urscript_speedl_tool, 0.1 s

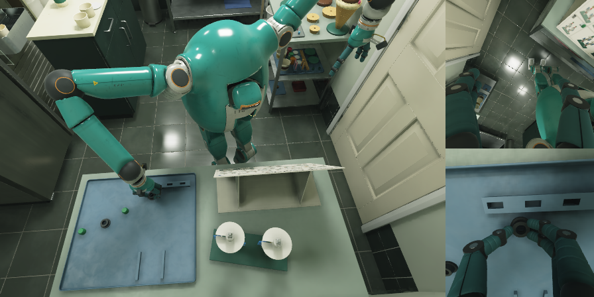R -330 914 329, 0 100 0, 100 0 7, 21, tips 0 -19 145, 12 20 146, -12 19 146. L 435 579 695, 0 100 0, -83 0 -55, 126, tips 0 75 145, 12 -74 147, -12 -74 147. Base. Camera 939, -3 86 51, 100 3 0

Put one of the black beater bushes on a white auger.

speedl(in_tool([0.000, 0.000, -0.035, 0.00, 0.00, 0.00]), a=5) # right
rq_move(242) # right
set_thumb([0.000, 0.000, 0.000]) # right
set_index([0.000, 0.000, 0.000]) # right
set_middle([0.000, 0.000, 0.000]) # right
speedl(in_tool([0.000, 0.000, 0.000, 0.00, 0.00, 0.00]), a=5) # left
rq_move(0) # left
set_thumb([0.000, 0.000, 0.000]) # left
set_index([0.000, 0.000, 0.000]) # left
set_middle([0.000, 0.000, 0.000]) # left
set_base([0.000, 0.000, 0.00])
